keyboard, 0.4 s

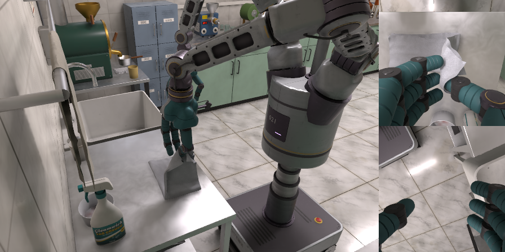R -30 679 1451, 0 100 0, -100 0 0, 106, tips 0 -68 232, 37 66 235, 0 66 234, -37 65 235. L -39 623 855, -3 100 7, 43 8 -90, 0, tips 0 14 231, 37 -9 234, 0 -14 235, -37 -10 234. Camera 1695, 0 52 86, 100 0 0

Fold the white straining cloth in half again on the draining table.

R> f1 L> a16 f18 w39 k7 l4
